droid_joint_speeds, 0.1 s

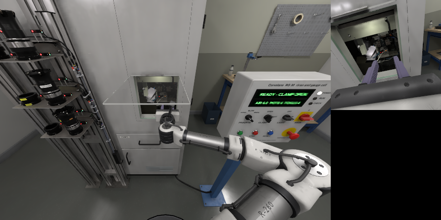R joints 70 98 -91 138 7 -68 -85, 786 -12 282, 100 -1 -9, -1 -100 0, 42. Torso joints 681. Base. Head 0 35. Camera 257 0 621, 82 0 -57, 0 -100 0

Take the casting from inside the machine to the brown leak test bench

[-0.37, -0.04, -0.14, -0.63, -0.34, 0.35, -0.07, 0.62, 0.000, 0.000, 0.000, 0.00, 0.00, 0.00]
